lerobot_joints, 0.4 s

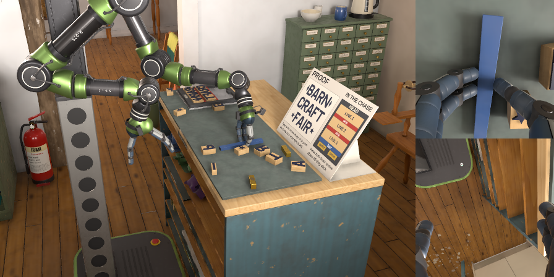R joints 10 -58 142 -1 -107 -3, 108 -226 96, 27 -3 -96, 96 -11 27, 126, tips 0 -75 146, 12 74 147, -12 74 147. L joints -33 18 72 34 -67 120, 501 -116 29, 0 0 -100, 7 -100 0, 18, tips 0 19 146, 12 -16 147, -12 -16 147. Torso joints 755. Base. Camera -92 -1599 876, 25 85 -47, 96 -29 -1
{"right_j1.pos": 9.8, "right_j2.pos": -58.4, "right_j3.pos": 141.5, "right_j4.pos": -1.3, "right_j5.pos": -107.4, "right_j6.pos": -3.2, "right_grip.pos": 100, "right_thumb_x.pos": 0.0, "right_thumb_y.pos": -74.9, "right_thumb_z.pos": 145.6, "right_index_x.pos": 11.5, "right_index_y.pos": 73.7, "right_index_z.pos": 146.7, "right_middle_x.pos": -11.5, "right_middle_y.pos": 73.7, "right_middle_z.pos": 146.7, "left_j1.pos": -32.7, "left_j2.pos": 18.1, "left_j3.pos": 71.5, "left_j4.pos": 33.8, "left_j5.pos": -67.3, "left_j6.pos": 119.7, "left_grip.pos": 14, "left_thumb_x.pos": 0.0, "left_thumb_y.pos": 19.1, "left_thumb_z.pos": 145.9, "left_index_x.pos": 11.5, "left_index_y.pos": -16.0, "left_index_z.pos": 147.2, "left_middle_x.pos": -11.5, "left_middle_y.pos": -15.7, "left_middle_z.pos": 147.0, "t1.pos": 755.1, "forward.pos": 0.0, "left.pos": 0.0, "turn_left.pos": 0.0}

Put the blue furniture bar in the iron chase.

{"right_j1.pos": 9.8, "right_j2.pos": -58.4, "right_j3.pos": 141.5, "right_j4.pos": -1.3, "right_j5.pos": -107.4, "right_j6.pos": -3.2, "right_grip.pos": 100, "right_thumb_x.pos": 0.0, "right_thumb_y.pos": -74.8, "right_thumb_z.pos": 145.6, "right_index_x.pos": 11.5, "right_index_y.pos": 73.6, "right_index_z.pos": 146.8, "right_middle_x.pos": -11.5, "right_middle_y.pos": 73.6, "right_middle_z.pos": 146.8, "left_j1.pos": -32.6, "left_j2.pos": 17.5, "left_j3.pos": 78.0, "left_j4.pos": 32.5, "left_j5.pos": -72.1, "left_j6.pos": 123.4, "left_grip.pos": 0, "left_thumb_x.pos": 0.0, "left_thumb_y.pos": 3.0, "left_thumb_z.pos": 139.7, "left_index_x.pos": 11.5, "left_index_y.pos": -4.7, "left_index_z.pos": 142.9, "left_middle_x.pos": -11.5, "left_middle_y.pos": -5.9, "left_middle_z.pos": 142.7, "t1.pos": 755.1, "forward.pos": 0.0, "left.pos": 0.0, "turn_left.pos": 0.0}
